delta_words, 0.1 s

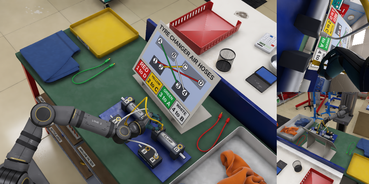R 152 1216 750, 89 46 -4, 14 -19 97, 0, tips 14 31 90, 16 46 92, 6 38 53. Base. Camera 1315, 3 80 61, 100 -4 0

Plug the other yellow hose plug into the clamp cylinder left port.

R right 1 down 7 tipaway 0t502507497i502492495m500500500 B500500500
